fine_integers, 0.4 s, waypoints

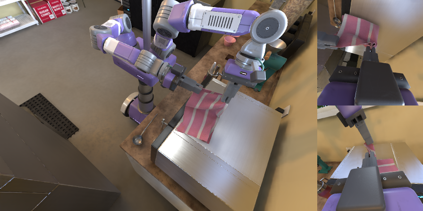R 281 506 431, -16 98 -10, 99 16 2, 2. L 265 604 442, 27 9 -96, -26 97 2, 4. Camera 648 576 825, -46 -29 -84, -61 79 6
28127,50602,43116,-11420,-13738,-10650,246,26470,60373,44188,-3654,28332,798,350

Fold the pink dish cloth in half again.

30973,50972,40015,-13238,-11581,-8554,2,29321,60771,41021,-3778,29545,782,489
